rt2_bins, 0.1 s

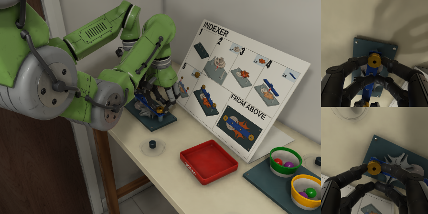R 500 44 60, 7 3 -100, -42 91 0, 20, tips 18 -18 146, 18 18 146, -18 7 142, -18 -7 142. L 487 170 62, 2 -13 -99, 99 16 0, 20, tips 18 18 147, 18 -18 147, -18 -6 142, -18 7 143. Base. Camera 66 -574 569, 47 68 -56, 82 -57 -1

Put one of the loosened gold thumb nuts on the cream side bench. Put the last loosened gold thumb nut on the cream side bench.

0 125 130 129 128 128 171 243 128 128 128 128 128 128 128 128 128 128 128 128 130 130 128 127 129 173 244 128 128 128 128 128 128 128 128 128 128 128 128 128 128 128
